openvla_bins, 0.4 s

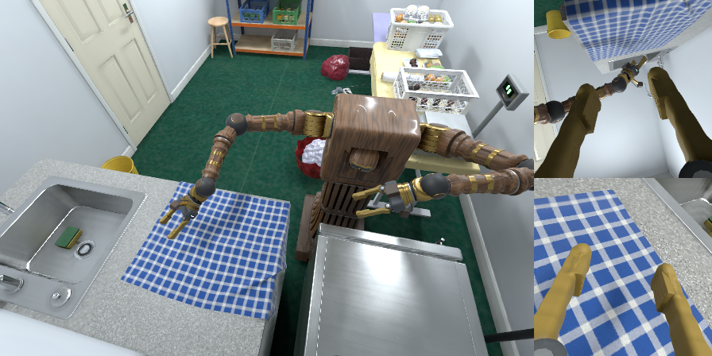R -364 184 899, -68 72 10, -59 -63 51, 60. L 300 87 784, -84 30 44, -3 79 -61, 49. Camera 1796, -4 -61 -79

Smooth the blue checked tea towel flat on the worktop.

112 99 157 127 138 145 154 128 128 128 128 128 128 124
